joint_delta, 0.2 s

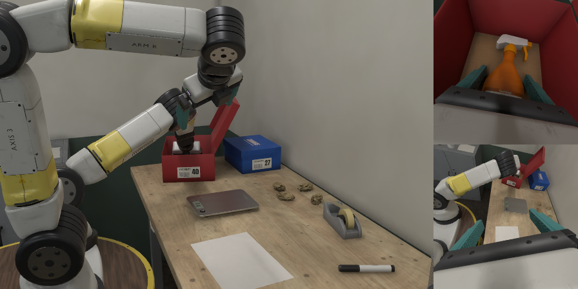R joints 7 -11 -4 106 42 87 57, 422 -77 1316, 11 78 -62, 93 15 35, 110. L joints 7 61 -65 84 70 20 160, 588 730 927, 24 64 -73, 94 -34 0, 90. Camera 159 -941 1492, 30 91 -27, 95 -32 -2

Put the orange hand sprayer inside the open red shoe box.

L500500500500500500500520
